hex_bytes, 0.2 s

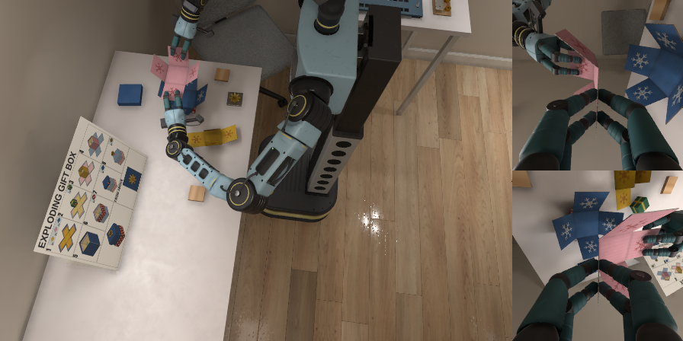R -241 1081 859, -37 86 -35, -8 -40 -91, 0, tips 18 -4 130, 19 7 130, -19 7 130, -19 -5 130. L -259 1126 719, -20 6 98, -1 100 -7, 0, tips 18 5 131, 19 -6 131, -19 -7 131, -19 4 131. Base. Camera 2118, 2 93 37, 100 -2 0

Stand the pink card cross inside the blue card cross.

8018427F29397F6799FFF8008008008008008008008008008008008007FE8017FC800800800FEC800800800800800800800800800800800800800800800
